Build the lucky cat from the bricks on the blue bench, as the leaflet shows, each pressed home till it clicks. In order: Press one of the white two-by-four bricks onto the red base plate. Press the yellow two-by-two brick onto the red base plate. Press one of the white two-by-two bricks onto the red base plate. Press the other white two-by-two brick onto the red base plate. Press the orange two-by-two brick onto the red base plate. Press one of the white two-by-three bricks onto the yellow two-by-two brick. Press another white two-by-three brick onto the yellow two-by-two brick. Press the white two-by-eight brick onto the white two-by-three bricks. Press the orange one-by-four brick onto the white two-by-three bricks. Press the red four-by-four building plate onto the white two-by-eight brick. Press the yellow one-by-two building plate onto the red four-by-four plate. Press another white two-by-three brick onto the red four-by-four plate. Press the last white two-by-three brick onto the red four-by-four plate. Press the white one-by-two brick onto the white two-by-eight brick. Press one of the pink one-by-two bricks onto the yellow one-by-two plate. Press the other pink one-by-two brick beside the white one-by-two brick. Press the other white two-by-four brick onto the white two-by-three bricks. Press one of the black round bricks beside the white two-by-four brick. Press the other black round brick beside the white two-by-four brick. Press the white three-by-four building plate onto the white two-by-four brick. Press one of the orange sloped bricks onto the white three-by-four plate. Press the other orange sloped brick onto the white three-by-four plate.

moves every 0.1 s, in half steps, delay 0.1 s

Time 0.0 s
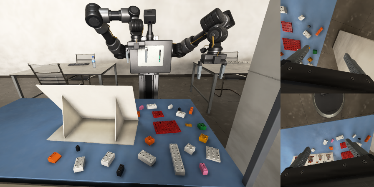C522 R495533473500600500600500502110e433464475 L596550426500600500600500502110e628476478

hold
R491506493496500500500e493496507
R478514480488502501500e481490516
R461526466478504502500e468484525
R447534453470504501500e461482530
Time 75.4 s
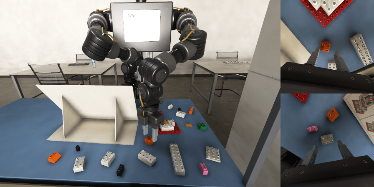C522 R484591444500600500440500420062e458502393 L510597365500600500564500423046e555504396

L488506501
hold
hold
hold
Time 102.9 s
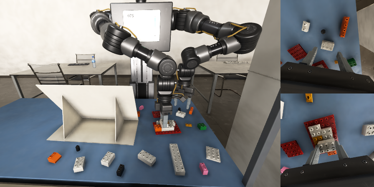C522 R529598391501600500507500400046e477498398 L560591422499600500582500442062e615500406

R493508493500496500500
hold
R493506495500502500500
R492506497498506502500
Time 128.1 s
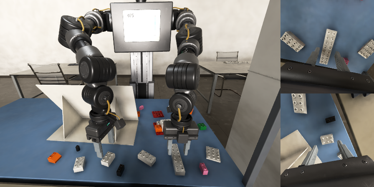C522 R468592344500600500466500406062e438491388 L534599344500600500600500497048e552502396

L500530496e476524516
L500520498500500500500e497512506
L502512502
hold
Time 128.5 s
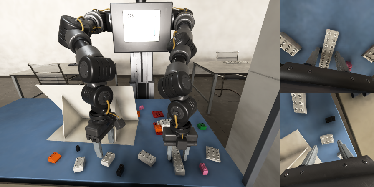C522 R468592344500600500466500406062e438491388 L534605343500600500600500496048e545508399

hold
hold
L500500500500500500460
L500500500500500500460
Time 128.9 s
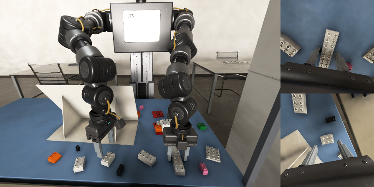C522 R468592344500600500466500406062e438491388 L534605343500600500600500496048e546508399

L500500500500500500460
L500498500500500500469
hold
hold
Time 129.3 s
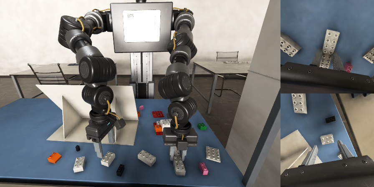C522 R468592344500600500466500406062e438491388 L534605343500600500600500496030e545508399

L500500500
hold
hold
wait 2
L502480502
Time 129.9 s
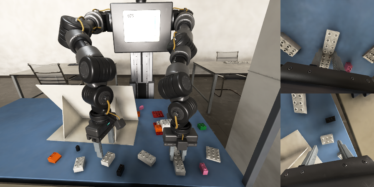C522 R468592344500600500466500406062e438491388 L534605343500600500600500496030e545508399

L503460506500502500500
L505448514502512500500
L506446521500522500500
L507452529500530500500
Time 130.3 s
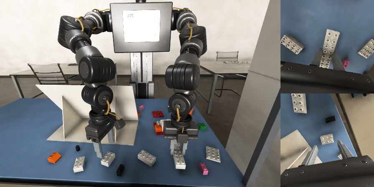C522 R468592344500600500466500406062e438491388 L535597345500600500600500490030e556501395

L505462534500534502500
L504470536502534502500
L505474534502534500500
L502486536502536500500
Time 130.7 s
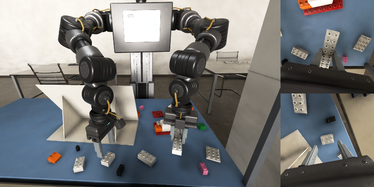C522 R468592344500600500466500406062e438491388 L536588353500600500593500463030e575494392

L500496536500534500500
L498502538500534500500
L498502536500534500500
L498502536502534500500
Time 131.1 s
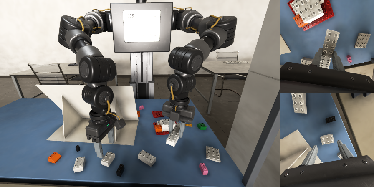C522 R468592344500600500466500406062e438491388 L536588360500600499581500441030e580493392

L498500538502536500500
L498500538500536500500
L498500538500534500500
L498500538500534500500
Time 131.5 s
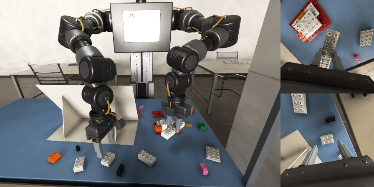C522 R468592344500600500466500406062e438491388 L535588368500600500563500422030e584493393

L498500538500534500500
L498500536500534500500
L498500536502536500500
L498498536502536500500
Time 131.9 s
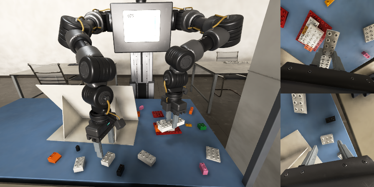C522 R468592344500600500466500406062e438491388 L535588375500600500544500410030e586492393

L496498541500534500500
L495504553500534500500
L496512565500534500500
L498512559502526500500
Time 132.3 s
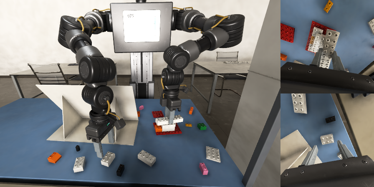C522 R468592344500600500466500406062e438491388 L534589387500600500516500401030e588493393

L498510544502518500500
L499506526
L499504510500504500500
hold
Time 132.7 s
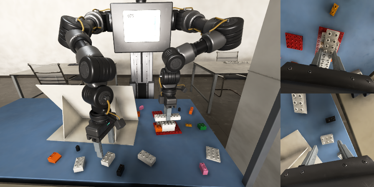C522 R468592344500600500466500406062e438491388 L533591393500600500508500400030e588495394

hold
hold
L500502498
L499508494498500500500
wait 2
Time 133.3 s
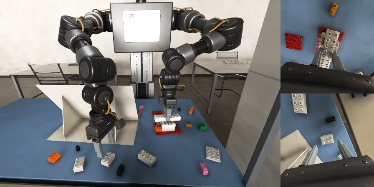C522 R468592344500600500466500406062e438491388 L533591392500600500508500400030e587495394

L500500500
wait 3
L500502500
L500504500
L500504500
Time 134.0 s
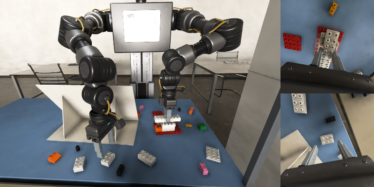C522 R468592344500600500466500406062e438491388 L533592392500600500508500400030e587496394

L500502500
L500502500
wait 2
L500504500
L500510500
L500514500
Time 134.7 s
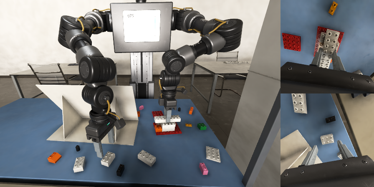C522 R468592344500600500466500406062e438491388 L533593392500600500508500400030e587496394

L500518500
L500522500
hold
L500518500
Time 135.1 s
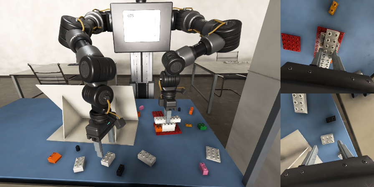C522 R468591344500600500466500406062e438491388 L533594392500600500508500400030e587497394

hold
hold
L500502498
hold
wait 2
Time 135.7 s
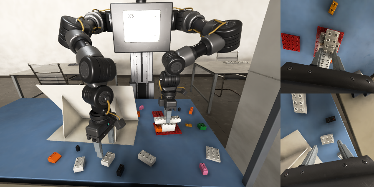C522 R468592344500600500466500406062e438491388 L533594392500600500508500400030e587497394

hold
L500500500
hold
hold
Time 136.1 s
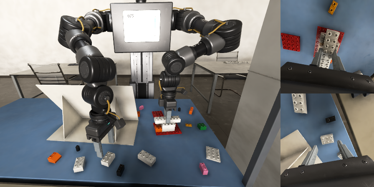C522 R468592344500600500466500406062e438491388 L533594392500600500508500400030e587497394

hold
L500500502500500500516
hold
hold
hold
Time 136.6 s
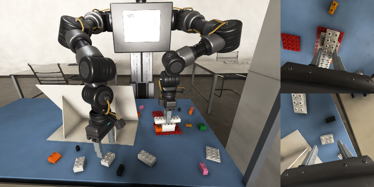C522 R468592344500600500466500406062e438491388 L533594392500600500508500400040e587497394

hold
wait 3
L500490500500500500532
L500476500
L505454506500502500500
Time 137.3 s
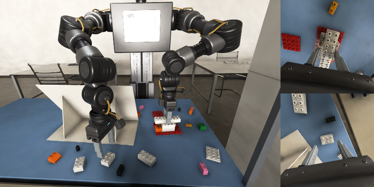C522 R468592344500600500466500406062e438491388 L533593392500600500508500400046e587496394

L515442513500504500500e515446490
L535458529500512500500e530446495
L555482545500518500500e547468505
L568496556502522500500
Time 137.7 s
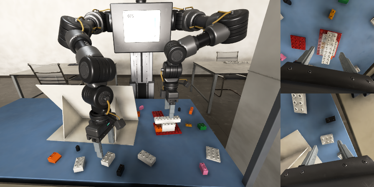C522 R468592344500600500466500406062e438491388 L538583396500600499502499400078e594486394

L570500555502522500500
L568502556500524500500
L566502556500524500500
L564498554500524498500
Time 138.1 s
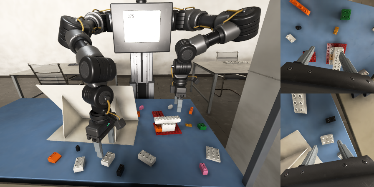C522 R468592344500600500466500406062e438491388 L551583406500600500487499401078e604486397

L566498554500522498500
L568500556502522500500
L568500556502522500500
L568500558500524500500
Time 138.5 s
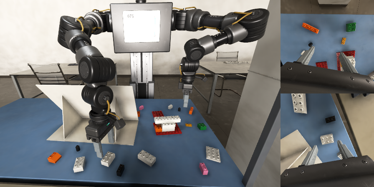C522 R468592344500600500466500406062e438491388 L564583418500600500471499404078e618487404

L564502554500524500500
L552524543500518500500
L539546530500512498500
L524550518
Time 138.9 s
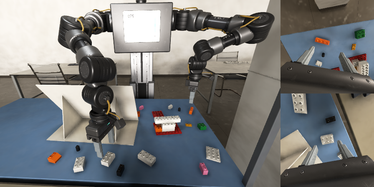C522 R468592344500600500466500406062e438491388 L579586430500600500455500411078e634493418

L513540509500502500500
L504522502
L502506500500500500500
hold
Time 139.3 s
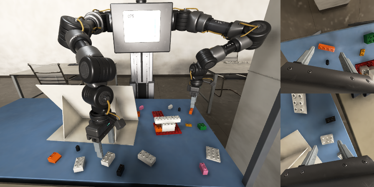C522 R468592344500600500466500406062e438491388 L581593431500600500453500412078e636496422

hold
L500508500
L498518502
L498528502
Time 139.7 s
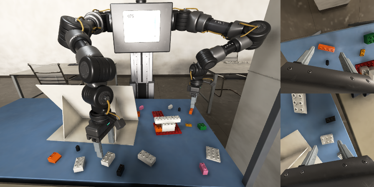C522 R468592344500600500466500406062e438491388 L581594432500600500453500412078e636498422

L498534502
L498536504
L500534502
L500528502
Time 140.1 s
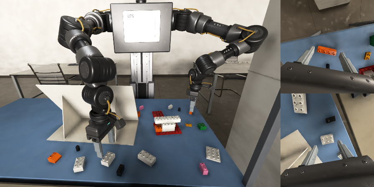C522 R468592344500600500466500406062e438491388 L581601432500600500453500412078e635503424

L500518502
L500508500
hold
hold
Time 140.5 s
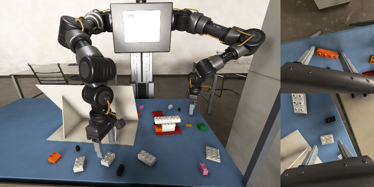C522 R468592344500600500466500406062e438491388 L581605432500600500453500412078e635504425

L498500500500502500460
L498502500500502500460
L498502500500500500460
L498500500500500500460
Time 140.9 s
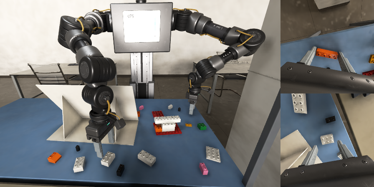C522 R468592344500600500466500406062e438491388 L581605432500600500452500412063e635505425

L500500500500500500490
L500500500500500500490
L500500500500500500490
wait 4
L500480500
